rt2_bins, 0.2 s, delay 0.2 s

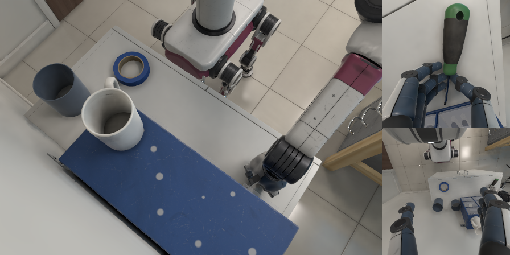R 385 56 584, 0 0 -100, 0 100 0, 126, tips 0 -75 145, 23 74 147, 0 74 147, -23 74 147. L 580 532 18, 1 0 -100, 43 90 0, 5, tips 0 17 145, 23 -17 147, 0 -6 147, -23 -6 147. Camera 774 461 776, -25 -21 -95, -60 80 -2

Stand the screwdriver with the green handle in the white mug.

0 128 128 128 128 128 128 0 128 128 128 128 128 128 128 128 128 128 128 128 128 128 130 128 128 128 255 128 123 125 128 131 127 128 131 127 128 131 127
